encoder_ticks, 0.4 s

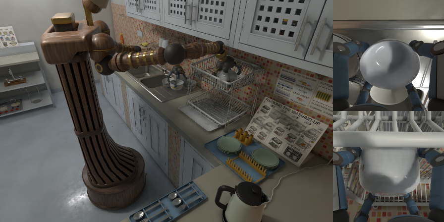R joints 45 106 -101 81 93 -49 -21, 943 -284 391, 55 14 -82, 38 84 40, 134, tips 0 -93 178, 95 5 180, -1 61 179, -57 6 179. L joints 47 69 -87 85 69 -90 96, 754 304 107, 0 0 -100, -51 -86 0, 130, tips 0 77 179, 72 0 179, 0 -72 179, -77 -1 179. Torso joints 404. Base. Camera 78 -1462 980, 25 80 -54, 95 -31 0
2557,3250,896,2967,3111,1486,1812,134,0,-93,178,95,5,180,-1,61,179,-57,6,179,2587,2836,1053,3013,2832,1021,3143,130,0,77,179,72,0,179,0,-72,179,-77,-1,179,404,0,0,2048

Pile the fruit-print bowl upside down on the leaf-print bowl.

2572,3255,899,2990,3097,1506,1829,148,0,-98,178,107,3,180,-1,76,179,-71,3,179,2603,2872,1092,3063,2879,989,3157,115,0,62,178,48,0,176,0,-48,176,-52,0,177,405,0,0,2048
